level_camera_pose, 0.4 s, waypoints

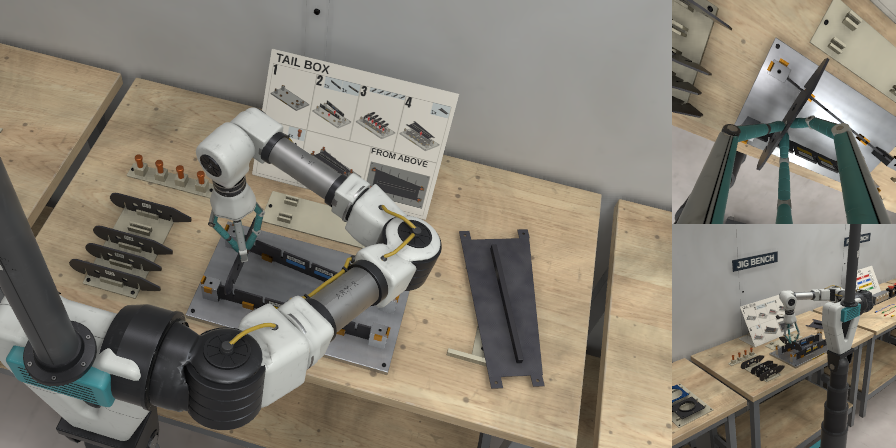R -108 1329 884, 7 100 -2, 96 -7 -28, 9, tips 0 -5 199, 12 8 199, -12 7 200. Base. Camera 1446, 5 81 58, 100 -6 0
R473832471507600498596493472009t500500500i500500500m500500500 B500500500

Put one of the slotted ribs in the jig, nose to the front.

R473833471506600498596494473000t500511496i495491497m504492497
